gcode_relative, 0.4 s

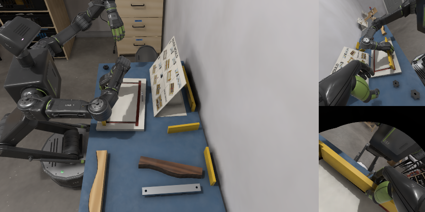R 378 -61 63, 0 -1 -100, -99 12 0, 10, tips 17 32 125, 23 58 125, 4 57 126, -12 56 120, -26 54 108. L 468 194 262, 0 0 -100, -17 98 0, 40, tips 15 -20 124, 21 -74 125, 4 -75 125, -12 -75 122, -27 -77 109. Base. Camera 441 -932 946, 18 61 -77, 97 -24 4

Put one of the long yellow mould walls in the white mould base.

T1 G91 G1 X0.1 Y0.2 Z-1.6 A0.0 B0.0 C0.0 S0.0
T1 M100 (thumb) -1.1 -0.3 -0.8
